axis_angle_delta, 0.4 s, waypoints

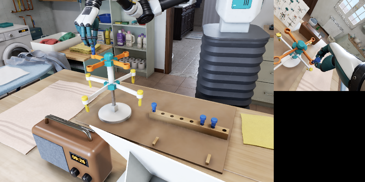R 475 -621 323, 0 -3 -100, 99 -11 0, 15, tips 15 30 125, 24 60 126, 6 60 125, -10 43 56, -22 42 51. Base. Camera 1229 -238 553, -84 -23 -49, -24 97 -4

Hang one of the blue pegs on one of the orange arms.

position: 0.0 0.0 -1.0; rotation: -0.88 0.48 0.00 2.5; gripper: 0.0; thumb: 0.2 1.4 -0.4; index: -0.2 -1.0 -0.3; middle: 0.0 -0.3 -0.1; ring: 0.0 0.0 0.0; little: 0.0 0.0 0.0
base: 0.0 0.0 0.0
